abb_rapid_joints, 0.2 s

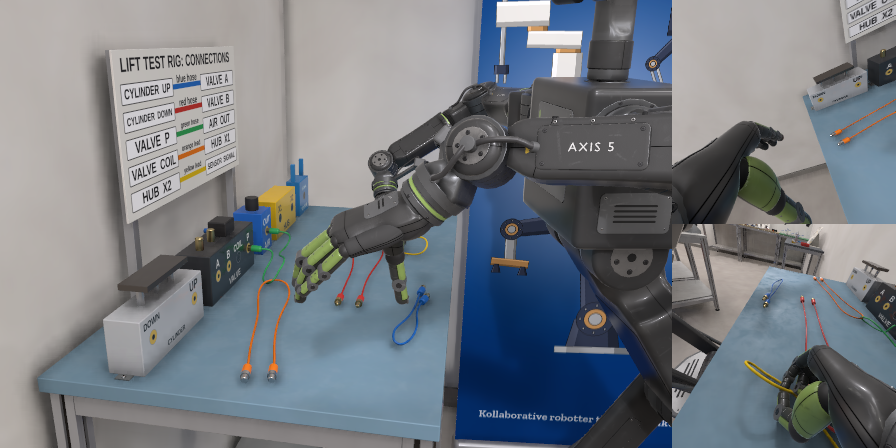R joints 89 84 -121 91 139 -65 -73, 299 -384 9, -38 18 -91, 43 90 0, 0, tips 17 39 107, 20 50 108, 6 43 74, -10 40 66, -22 39 60. L joints 15 101 -15 125 78 -42 45, 433 340 204, 13 -21 -97, -99 0 -14, 96, tips 15 12 123, 21 -106 124, 4 -106 125, -13 -107 122, -28 -104 102. Torso joints 447. Base. Camera 449 1017 487, 1 -96 -29, -100 -1 0
T_ROB_R: MoveAbsJ [88.7,83.9,-120.5,91.1,138.7,-65.2,-73.4], vmax, fine, tool0;
T_ROB_R: g_MoveTo 0.0;
T_ROB_R: Set_thumb [17.5,39.0,107.2];
T_ROB_R: Set_index [19.9,50.5,107.8];
T_ROB_R: Set_middle [6.4,43.4,74.2];
T_ROB_R: Set_ring [-9.9,40.2,66.2];
T_ROB_R: Set_little [-21.6,39.1,59.5];
T_ROB_L: MoveAbsJ [14.8,100.6,-14.6,125.0,78.2,-41.6,45.1], vmax, fine, tool0;
T_ROB_L: g_MoveTo 96.0;
T_ROB_L: Set_thumb [15.0,12.0,123.1];
T_ROB_L: Set_index [21.1,-105.7,124.2];
T_ROB_L: Set_middle [4.0,-106.2,125.3];
T_ROB_L: Set_ring [-12.6,-106.9,121.5];
T_ROB_L: Set_little [-28.1,-104.4,102.2];
Set_torso [446.8];
Set_base [0.0,0.0,0.0];

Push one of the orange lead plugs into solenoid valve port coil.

T_ROB_R: MoveAbsJ [89.5,84.2,-119.8,91.3,138.2,-66.2,-72.3], vmax, fine, tool0;
T_ROB_R: Set_thumb [18.5,45.6,103.1];
T_ROB_R: Set_index [20.9,43.9,103.7];
T_ROB_R: Set_middle [6.4,43.4,71.2];
T_ROB_R: Set_ring [-9.9,40.2,63.2];
T_ROB_R: Set_little [-20.6,39.1,56.5];
